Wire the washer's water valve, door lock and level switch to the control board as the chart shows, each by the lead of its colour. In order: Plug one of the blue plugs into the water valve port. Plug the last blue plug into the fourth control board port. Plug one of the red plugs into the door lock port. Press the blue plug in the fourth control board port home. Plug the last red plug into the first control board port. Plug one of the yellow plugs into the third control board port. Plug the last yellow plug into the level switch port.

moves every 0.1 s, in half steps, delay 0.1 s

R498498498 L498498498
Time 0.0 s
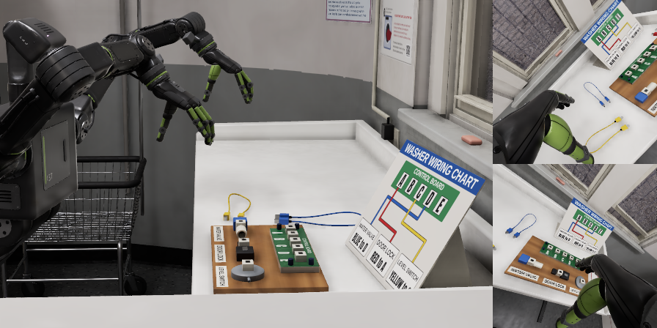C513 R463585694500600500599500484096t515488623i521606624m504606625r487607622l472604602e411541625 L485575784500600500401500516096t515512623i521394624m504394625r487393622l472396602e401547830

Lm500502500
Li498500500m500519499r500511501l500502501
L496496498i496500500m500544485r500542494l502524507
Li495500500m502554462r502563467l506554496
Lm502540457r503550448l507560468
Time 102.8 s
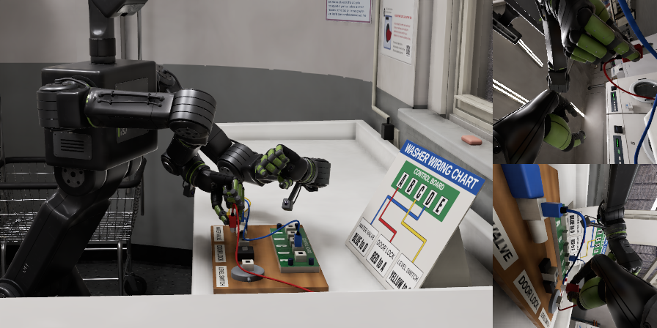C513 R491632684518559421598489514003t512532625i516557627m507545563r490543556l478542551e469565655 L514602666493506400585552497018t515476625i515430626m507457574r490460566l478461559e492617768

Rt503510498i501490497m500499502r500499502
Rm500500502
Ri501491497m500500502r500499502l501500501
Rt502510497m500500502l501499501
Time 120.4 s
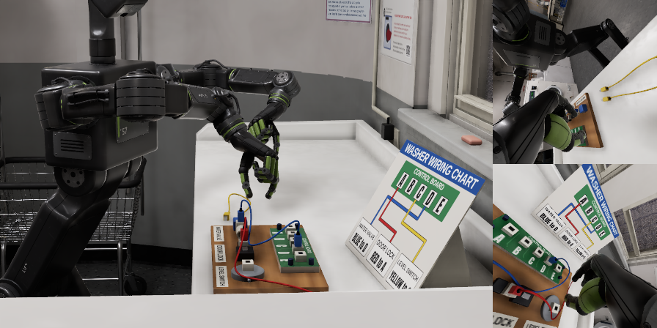C513 R506612670496593462600500491015t515526624i515568625m506544574r490540566l479539560e447552623 L513611779523582448592500539018t515476625i515430626m507457574r490460566l478461559e467569855

hold
B501497504
B504490516
R497498496 B508480533
B512471549
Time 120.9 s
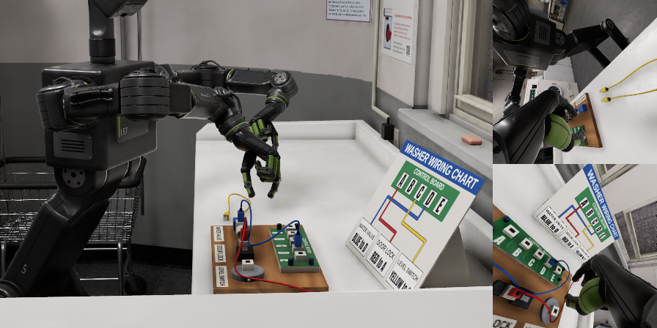C513 R508611671498592462600500494015t515526624i515568625m506544574r490540566l479539560e449552622 L512611781524582448591500542018t515476625i515430626m507457574r490460566l478461559e465569854

B516463560
B518460566
B518460566
B516463561
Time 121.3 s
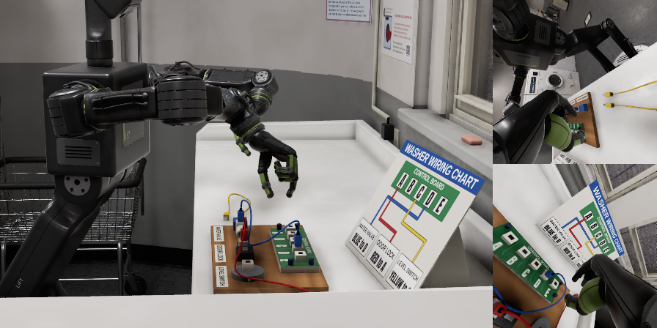C513 R519612672505593463599500512015t515526624i515568625m506544574r490540566l479539560e468552615 L503610780533582454582499558018t515476625i515430626m507457574r490460566l478461559e445569847

B513469552
B509477539
B505487521
hold
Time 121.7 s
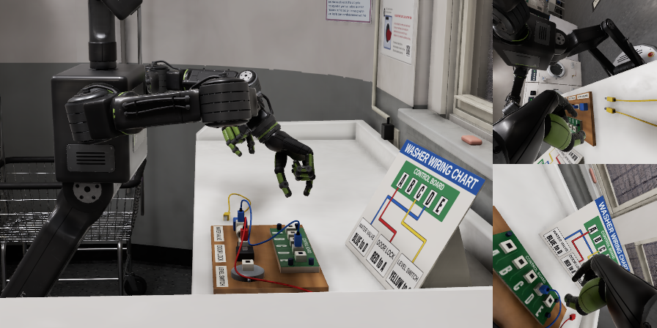C513 R528612676510593464596500526015t515526624i515568625m506544574r490540566l479539560e488552612 L497610781539582459573500569018t515476625i515430626m507457574r490460566l478461559e428568837

hold
hold
hold
hold
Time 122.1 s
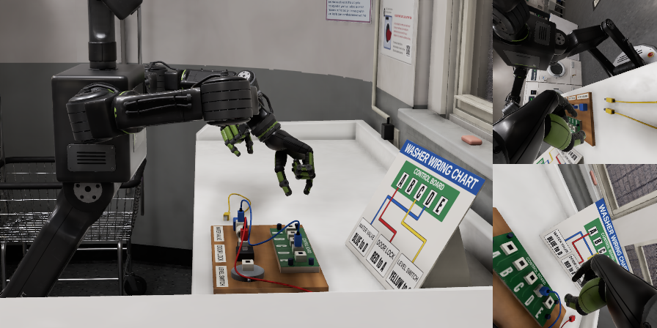C513 R528611677510592463596500526015t515526624i515568625m506544574r490540566l479539560e489552612 L496611782539582459572500569018t515476625i515430626m507457574r490460566l478461559e427568836

hold
hold
hold
hold
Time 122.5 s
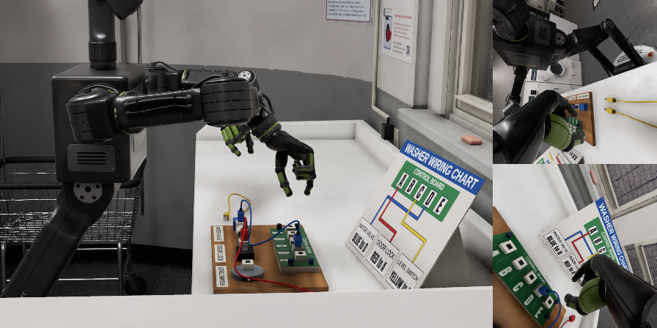C513 R528612676510593464596500526015t515526624i515568625m506544574r490540566l479539560e489552612 L497611781539582459573500569018t515476625i515430626m507457574r490460566l478461559e427569836

hold
R498510500500504500500
R498522502500508500500
R500534500500516500500
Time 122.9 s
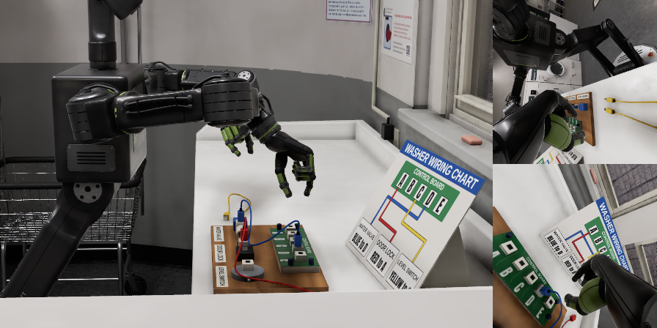C513 R528613677509593463597500525015t515526624i515568625m506544574r490540566l479539560e489553612 L496611781539582459572500569018t515476625i515430626m507457574r490460566l478461559e427568836

R502542498502520500500
R503546496502522500500
R501548496500520498500
R499548492500512498500
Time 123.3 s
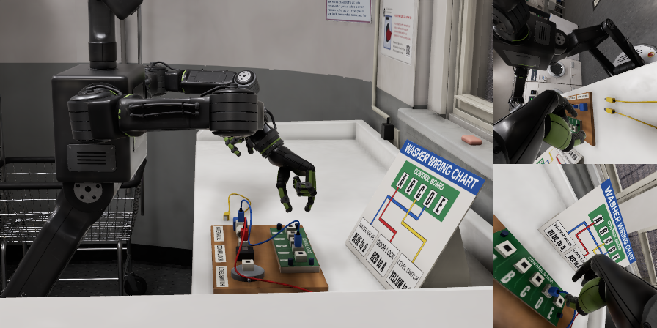C513 R528623677503593463599501510015t515526624i515568625m506544574r490540566l479539560e492558616 L497611781539582459572500569018t515476625i515430626m507457574r490460566l478461559e427569836

R498546488500504500500e503522507
R500544484
R501542482
R500534486
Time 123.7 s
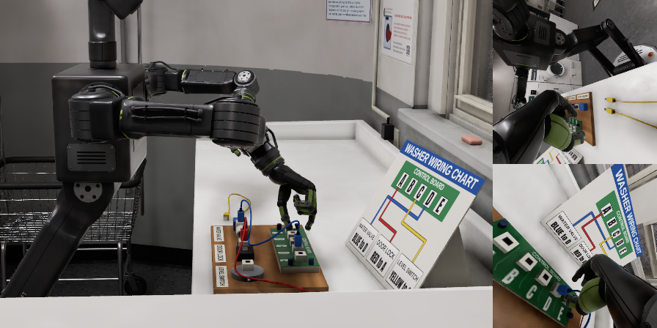C513 R529633674502593463600500507015t515526624i515568625m506544574r490540566l479539560e493564618 L496611781539582459572500569018t515476625i515430626m507457574r490460566l478461559e427568836

R499522492
R499508496
hold
hold
